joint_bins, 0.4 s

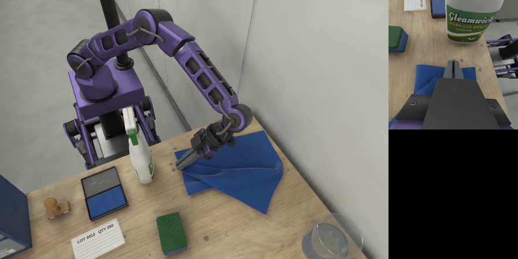R joints -46 52 -30 69 -11 89 126, 526 148 30, -14 -65 -74, -98 21 0, 4. Torso joints 45. Camera 915 10 751, -54 26 -80, 43 90 0

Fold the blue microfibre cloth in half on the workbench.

128 127 128 128 128 128 128 128 128
